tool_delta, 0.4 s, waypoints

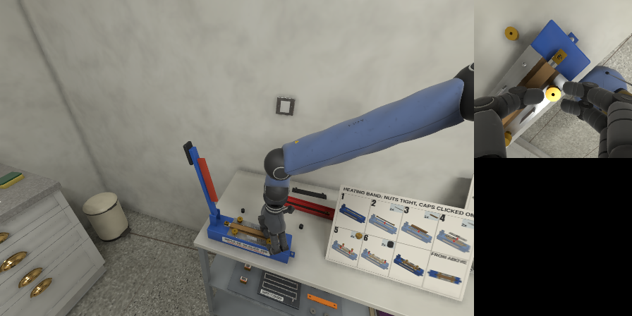R 121 673 467, 0 100 0, 34 0 -94, 25, tips 0 -25 159, 15 23 160, -15 23 160. Camera 756, 0 54 84, 100 0 0

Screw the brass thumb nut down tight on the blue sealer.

R500500500500500412501t500499500i500500500m500501500
